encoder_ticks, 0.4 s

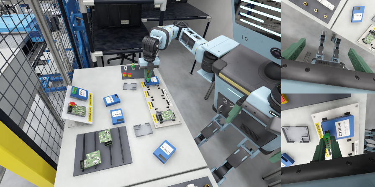R joints 106 105 -71 131 -83 93 -46, 302 -469 80, 0 0 -100, -96 29 0, 14. L joints 143 27 -69 111 123 -110 94, 354 92 297, 0 0 -100, 0 -100 0, 110. Torso joints 379. Base. Camera 699 112 624, -37 -61 -70, -87 49 3
3256,3239,1236,3538,1099,3101,1520,14,3673,2352,1265,3307,3448,797,3117,110,379,0,0,2048

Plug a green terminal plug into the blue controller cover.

3243,3233,1225,3535,1087,3089,1527,7,3673,2352,1266,3307,3449,797,3117,110,379,0,0,2048
